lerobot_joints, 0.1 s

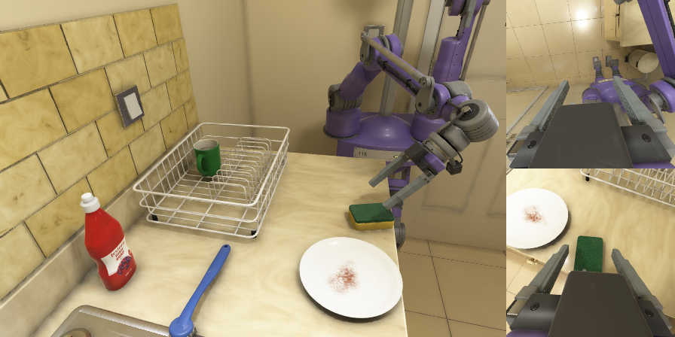R joints -25 43 93 -48 90 99, 622 -64 88, 22 -67 -71, -95 -31 0, 78. L joints -4 -6 39 -1 83 4, 289 158 411, 0 0 -100, 0 -100 0, 80. Torso joints 297. Camera 1268 -158 536, -81 -28 -52, -29 96 -7
{"right_j1.pos": -24.8, "right_j2.pos": 42.9, "right_j3.pos": 93.0, "right_j4.pos": -47.6, "right_j5.pos": 90.0, "right_j6.pos": 99.4, "right_grip.pos": 98, "left_j1.pos": -4.1, "left_j2.pos": -5.6, "left_j3.pos": 38.6, "left_j4.pos": -0.5, "left_j5.pos": 82.9, "left_j6.pos": 4.1, "left_grip.pos": 100, "t1.pos": 297.0}

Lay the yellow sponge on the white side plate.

{"right_j1.pos": -24.6, "right_j2.pos": 43.3, "right_j3.pos": 94.8, "right_j4.pos": -47.5, "right_j5.pos": 89.8, "right_j6.pos": 99.2, "right_grip.pos": 98, "left_j1.pos": -4.1, "left_j2.pos": -5.5, "left_j3.pos": 38.6, "left_j4.pos": -0.5, "left_j5.pos": 82.9, "left_j6.pos": 4.1, "left_grip.pos": 100, "t1.pos": 297.0}
